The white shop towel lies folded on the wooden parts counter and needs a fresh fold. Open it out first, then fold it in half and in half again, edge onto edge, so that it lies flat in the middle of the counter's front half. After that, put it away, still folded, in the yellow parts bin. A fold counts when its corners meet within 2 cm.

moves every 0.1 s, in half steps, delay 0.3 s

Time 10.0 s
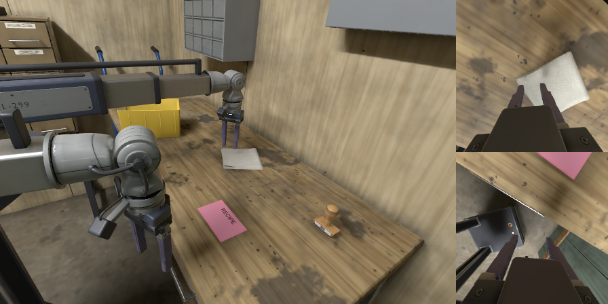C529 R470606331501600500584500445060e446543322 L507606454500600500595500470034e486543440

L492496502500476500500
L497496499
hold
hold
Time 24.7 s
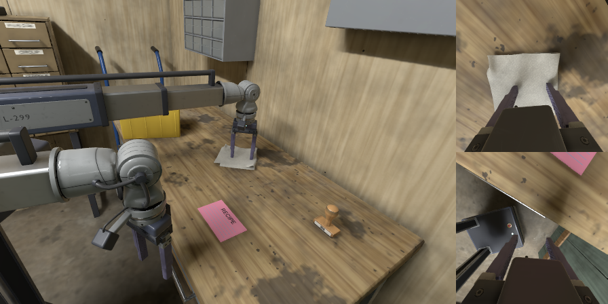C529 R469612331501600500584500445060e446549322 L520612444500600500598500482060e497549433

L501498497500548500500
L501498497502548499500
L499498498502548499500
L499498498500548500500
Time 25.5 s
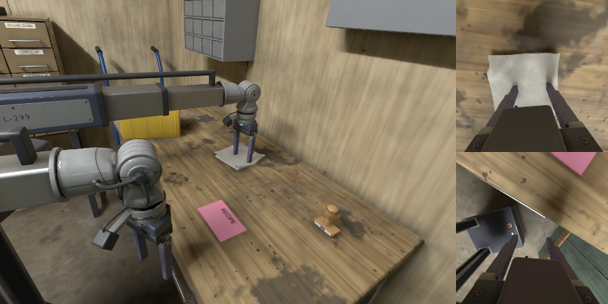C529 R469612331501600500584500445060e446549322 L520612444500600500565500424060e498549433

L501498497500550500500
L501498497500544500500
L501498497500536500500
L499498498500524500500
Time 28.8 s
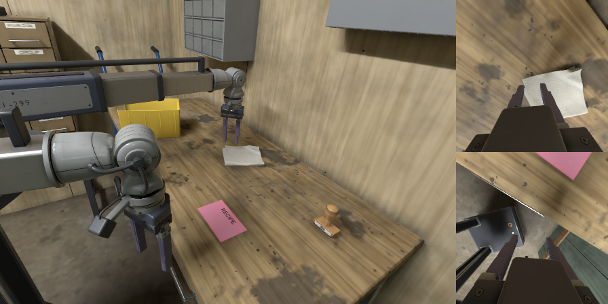C529 R470606331501600500584500445060e446543322 L508606463500600500599500484035e488543448

hold
L499498498
R499506498e500508500 L499506498e502508499
R499518498e500520500 L499518498e502520499
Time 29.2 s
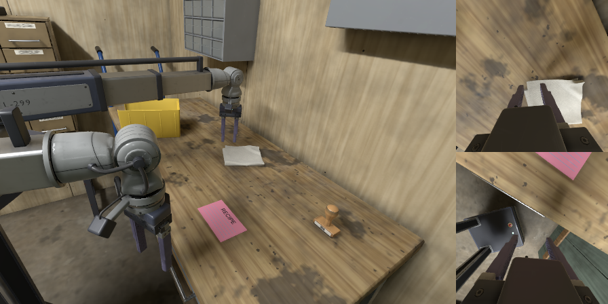C529 R470606331501600500584500445060e446543322 L507606465500600500600500498035e486543450

R499526498e500526500 L499524498e502526499
R499518498e500520500 L499516498e502520499
hold
hold
hold
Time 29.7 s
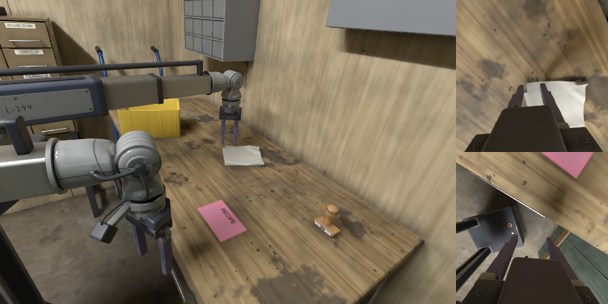C529 R470609331501600500584500445060e446546322 L507609465500600500600500498035e486546450

hold
L499498498
R499500498
R499502498 L499500498
R499504498 L499504498
R499506498 L499504498
R499506498 L499504498
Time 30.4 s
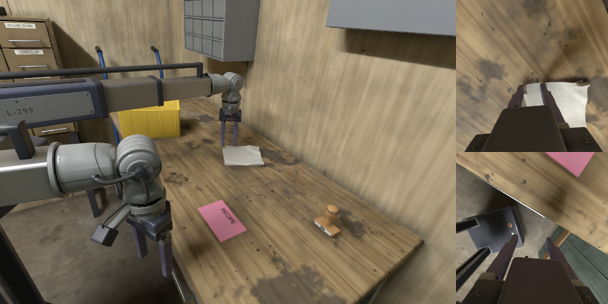C529 R470610331501600500584500445060e446547322 L507610465500600500600500498035e486547450

R499506498 L499504498
L499502498
R499502498 L499500498
hold
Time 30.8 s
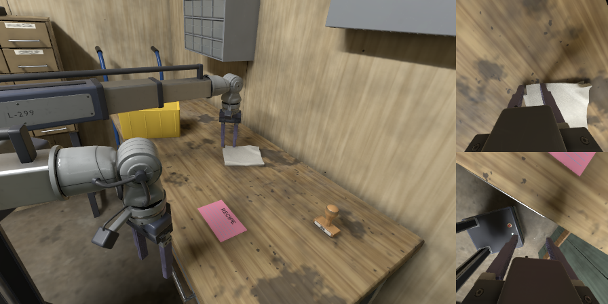C529 R470611331501600500584500445060e446549322 L507612465500600500600500498035e486549450

hold
hold
hold
hold
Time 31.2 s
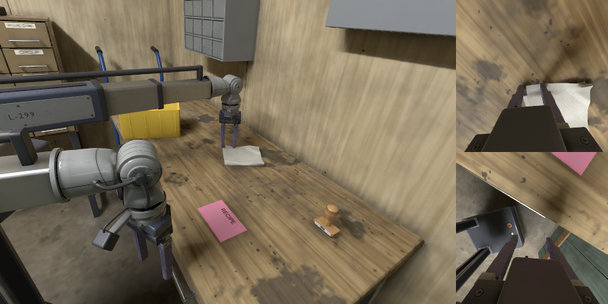C529 R469612331501600500584500445060e446550322 L507612465501600500600499498035e486550450

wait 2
L504498499500500500466
L508498498
L512498498
L512498498
L512498498
L510498497
hold
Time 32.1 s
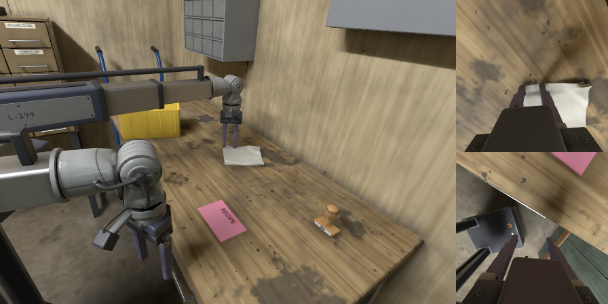C529 R470612331501600500584500445060e446550322 L509612465501600500600499498026e488550450

hold
hold
R499494498 L500492500
R499480498e500482500 L500480500e502482499
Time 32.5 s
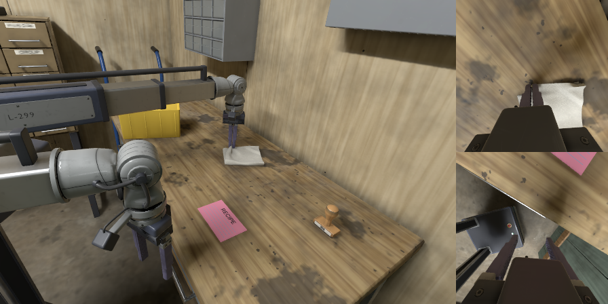C529 R470612331501600500584500445060e446550322 L511612465501600500600499498003e490550450

R499464498e500466500 L499462498e502466499
R499448498e500456500 L499448496e500456500
R499442498e500454500 L499442498e500454500
R499444498e500454500 L499442498e500454500
R499450498e500454500 L497448499e500454500
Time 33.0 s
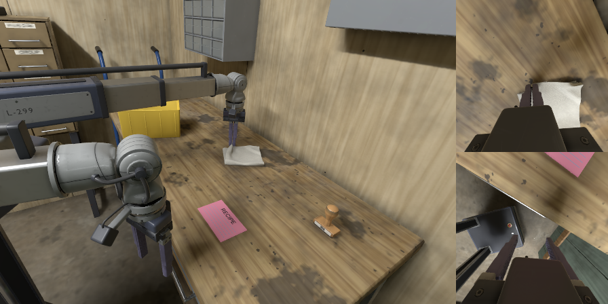C529 R470609331501600500584500445060e446546322 L511609465501600500600499498003e490546450

R499464498e500466500 L497464499e500466500
hold
hold
hold
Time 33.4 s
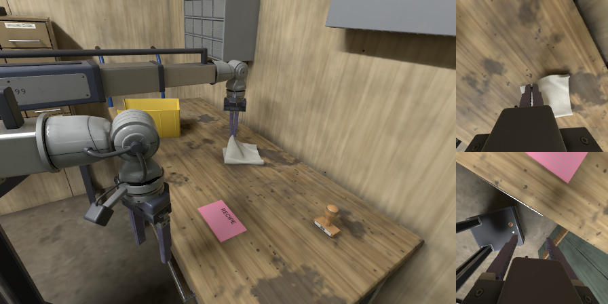C529 R470598331501600500584500445060e446536322 L511599465501600500600499498003e490536450

hold
hold
L500496481501516502500
L499496465501534502500
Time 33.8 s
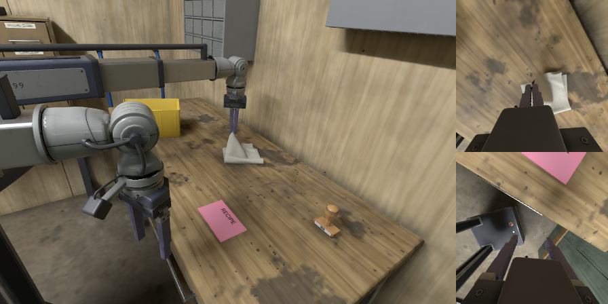C529 R470597331501600500584500445060e446534322 L511597465501600500600499498003e489534450

L500496446500554500500
L498496434500570500500
L499496431500578500500
L499498437498580501500
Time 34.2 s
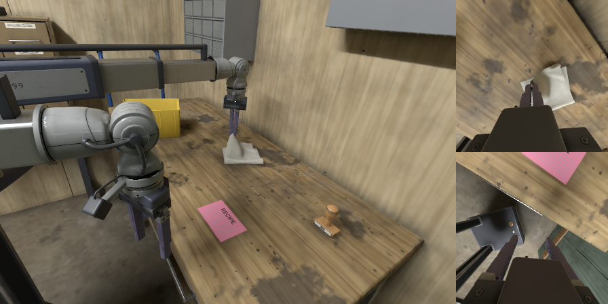C529 R470597331501600500584500445060e446534322 L511597460500600500598500481003e490534447

L501498443498580501500
L502498445500580500500
L501498449500582500500
L500498454500582500500
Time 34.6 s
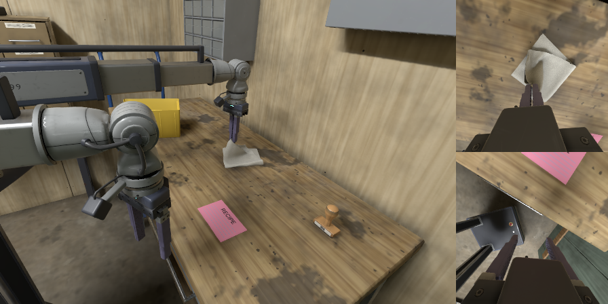C529 R470597331501600500584500445060e446534322 L511597447500600500573500432003e489534436

L499498458500580500500
L501498456500580500500
L500498454500580500500
L500498454500582500500
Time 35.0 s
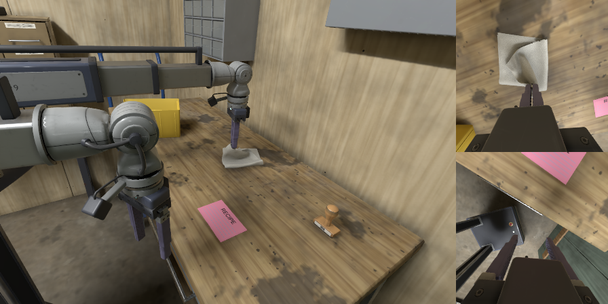C529 R470597331501600500584500445060e446534322 L511597437500600500522500402003e489534426

L501498451500582500500
L501498449500580500500
L500498448500580500500
L500498448498580501500
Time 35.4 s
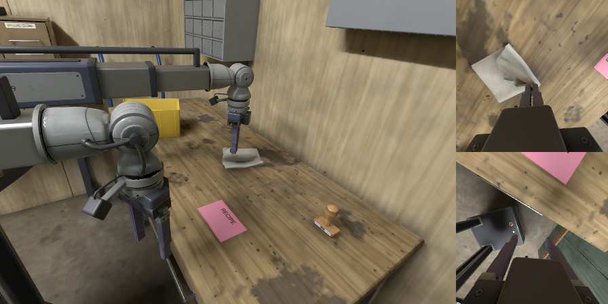C529 R470597331501600500584500445060e446534322 L511597427500600500464500407003e488534418

L500498448498582501500
L501498449500582500500
L500498452499580498500
L500498452499580498500
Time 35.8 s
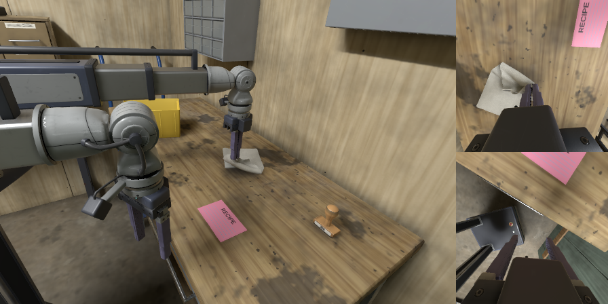C529 R470597331501600500584500445060e446534322 L511597416499600500418499443003e488534409

L500498454500580500500
L499498458500578500500
L499498465500566500500
L500498473500548500500
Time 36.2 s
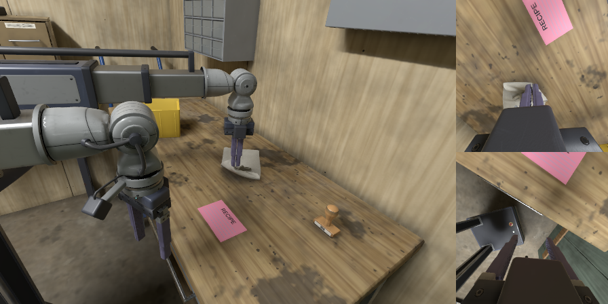C529 R470597331501600500584500445060e446534322 L512597406500600500400500498003e487534401

L500498485500528500500
hold
L499498498
hold
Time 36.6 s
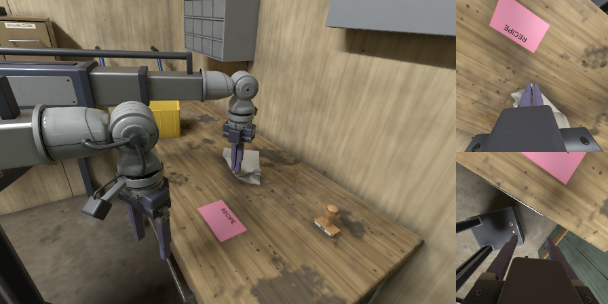C529 R470597331501600500584500445060e446534322 L512597400500600500409500541003e487534394

hold
hold
hold
hold
hold
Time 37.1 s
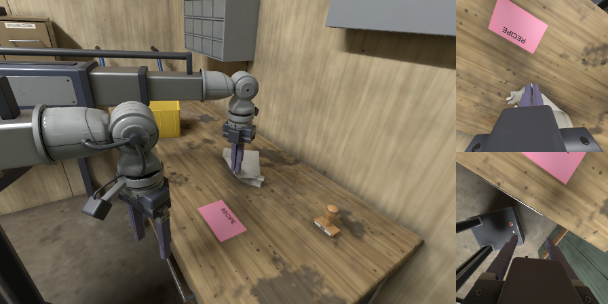C529 R470597331501600500584500445060e446534322 L512597400500600500409500542003e487534394

hold
L495498497500512500500
L492498494500524500500
L488498489500534500500
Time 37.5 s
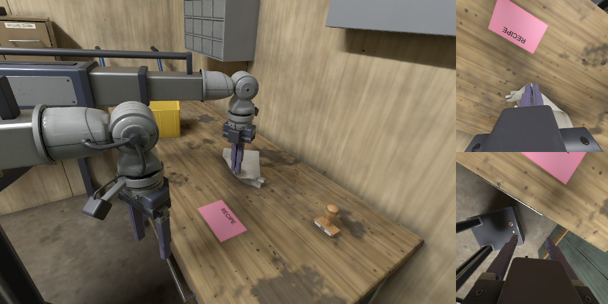C529 R470597331501600500584500445060e446534322 L512597400500600500409500542003e487534394

L486498488500540500500
L483498486500546500500
L485498486500544500500
L488498489500536500500
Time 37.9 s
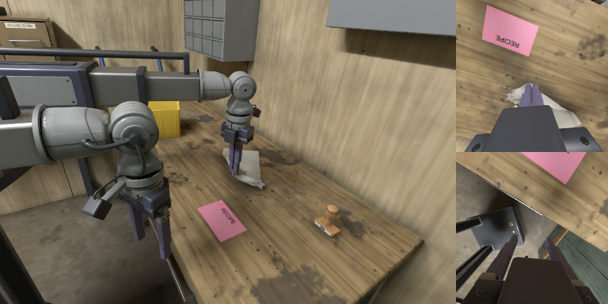C529 R470597331501600500584500445060e446534322 L510597398500600500419500558003e486534393

L491498492500528500500
L494498495500516500500
L497498497
hold
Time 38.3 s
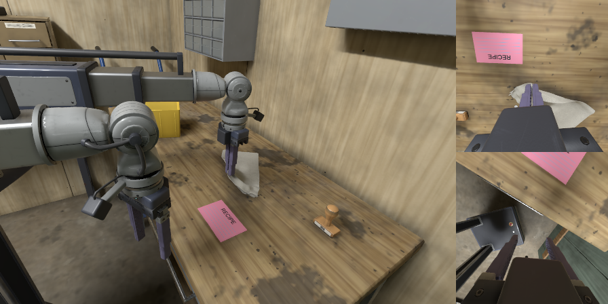C529 R470597331501600500584500445060e446534322 L507597396500600500439500579003e483534391

hold
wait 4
R499504498 L500502500
R499516498e500518500 L500516500e501518502
R499532498e500534500 L499532498e501534502
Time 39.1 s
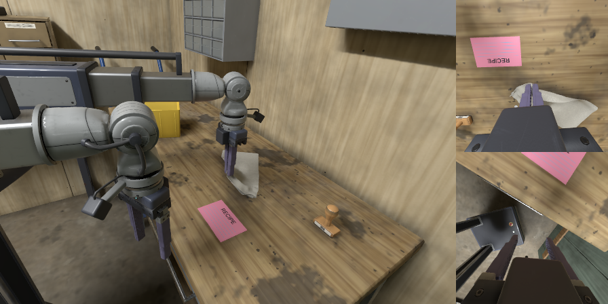C529 R470597331501600500584500445060e446534322 L507597396500600500442500582003e482534390

R499542498e500542500 L499542498e500542500
R500540500e500542500 L499540498e501542502
R500528500e500530500 L500528500e501530502
hold
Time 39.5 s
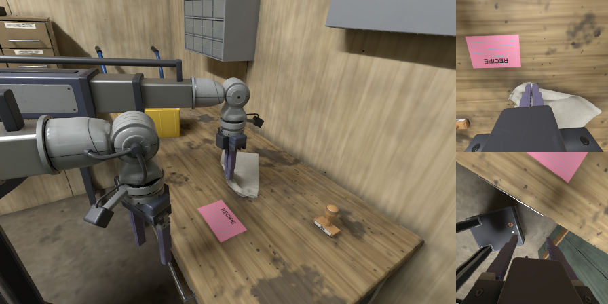C529 R470602331501600500584500445060e446538322 L507602396500600500442500582003e482538390

hold
R497496499
hold
hold
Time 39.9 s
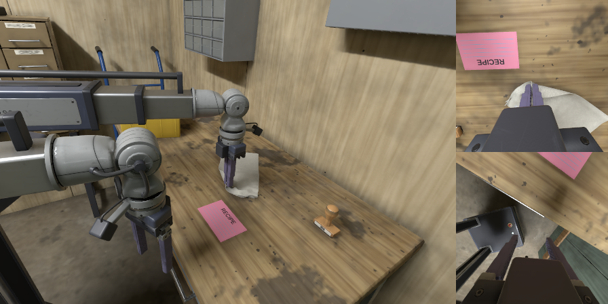C529 R470607331501600500584500445060e446544322 L507607396500600500442500582003e482544391

L494498495500488500500
L491498492500472500500
L489498491500456500500
L486498490500446500500
L486498490500440500500
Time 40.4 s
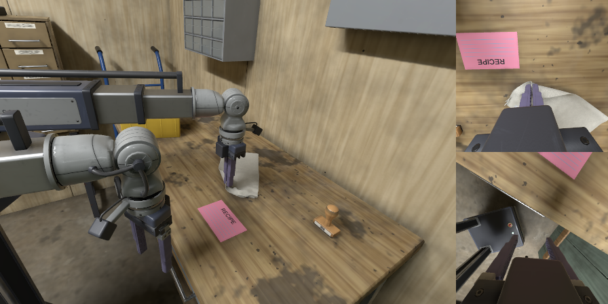C529 R470607331501600500584500445060e446544322 L506607396500600500440500580003e482544390

L486498490500442500500
L489498491500452500500
L489498493500464500500
L494498495500480500500
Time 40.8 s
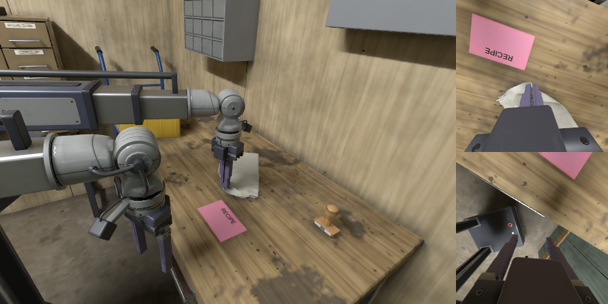C529 R470607331501600500584500445060e446544322 L504607394500600500415500553003e479544389

hold
L499498498500498500500
hold
hold
